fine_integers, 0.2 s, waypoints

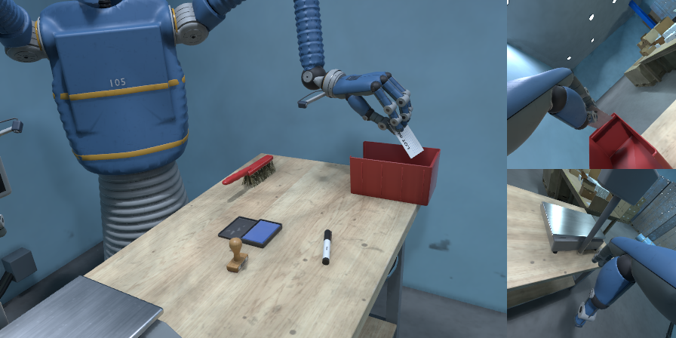R 804 -289 961, 0 0 -100, 100 0 0, 154, tips 26 -17 196, 37 167 198, 7 168 200, -22 169 194. L 655 781 1039, 49 48 -73, -69 -30 -66, 0, tips 27 -63 197, 37 -84 200, 8 -84 198, -22 -82 193. Camera 1718 123 1439, -90 19 -39, 24 97 -8
80393,-28894,96136,22208,22205,-28,15360,2631,-1730,19637,3712,16714,19847,696,16794,19956,-2208,16853,19368,65493,78079,103876,-20689,12302,-2449,0,2684,-6324,19712,3667,-8408,19981,753,-8367,19819,-2197,-8185,19312

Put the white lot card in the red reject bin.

80483,-28803,96052,22208,22220,-20,15360,2631,-1722,19640,3712,16702,19851,695,16783,19960,-2208,16840,19372,65608,78498,97677,-20706,12312,-2446,0,2883,-8126,19111,3600,-7051,19461,702,-8026,19641,-2162,-7956,19217
